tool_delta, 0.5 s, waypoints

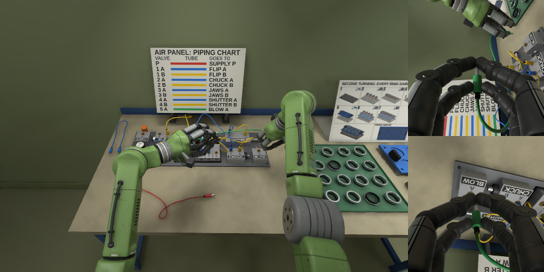R 251 585 526, -7 96 27, -97 0 -25, 0, tips 18 -6 146, 18 7 146, -18 12 147, -18 -12 147. L 22 455 442, 83 15 54, -3 98 -22, 0, tips 18 6 146, 18 -7 146, -18 -9 147, -18 15 147. Base. Head 0 46. Camera 749, 0 72 70, 100 0 0

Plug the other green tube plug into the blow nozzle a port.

R489479497502498508500t500503498i500496498m500491497r500509497 L497524503483489534501t500497499i500505498m500507498r500490496 B500500500
